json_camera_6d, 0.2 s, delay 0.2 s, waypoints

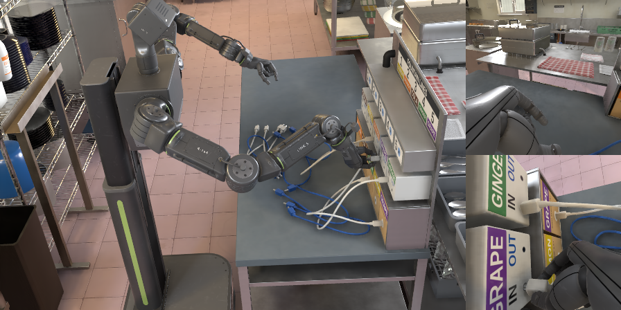R 435 10 1692, 87 0 50, 1 100 -2, 3, tips 10 29 104, 13 52 105, 5 37 53, -9 36 47, -18 35 43. L 153 -293 2134, 47 88 -2, -77 41 -49, 17, tips 13 -19 104, 13 -60 105, 5 -37 62, -8 -34 56, -18 -33 50. Base. Camera 1178, -9 -83 -55
{"right": {"position": [0.435, 0.010, 1.692], "rotation": [0.495, -0.019, -0.869, 0.008, 1.000, -0.017], "gripper": 0.003, "thumb": [0.010, 0.029, 0.104], "index": [0.013, 0.052, 0.105], "middle": [0.005, 0.037, 0.053], "ring": [-0.009, 0.036, 0.047], "little": [-0.018, 0.035, 0.043]}, "left": {"position": [0.153, -0.293, 2.134], "rotation": [0.420, -0.244, -0.874, -0.773, 0.407, -0.486], "gripper": 0.017, "thumb": [0.013, -0.019, 0.104], "index": [0.013, -0.060, 0.105], "middle": [0.005, -0.037, 0.062], "ring": [-0.008, -0.034, 0.056], "little": [-0.018, -0.033, 0.050]}, "base": [0.000, 0.000, 0.000]}

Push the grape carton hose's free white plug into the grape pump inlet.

{"right": {"position": [0.444, 0.005, 1.692], "rotation": [0.494, -0.019, -0.869, 0.013, 1.000, -0.014], "gripper": 0.000, "thumb": [0.019, 0.069, 0.079], "index": [0.022, 0.013, 0.079], "middle": [0.005, 0.037, 0.053], "ring": [-0.009, 0.035, 0.047], "little": [-0.018, 0.035, 0.043]}, "left": {"position": [0.153, -0.293, 2.135], "rotation": [0.420, -0.245, -0.874, -0.773, 0.407, -0.486], "gripper": 0.017, "thumb": [0.013, -0.019, 0.104], "index": [0.013, -0.059, 0.105], "middle": [0.005, -0.037, 0.062], "ring": [-0.008, -0.034, 0.056], "little": [-0.018, -0.033, 0.051]}, "base": [0.000, 0.000, 0.000]}
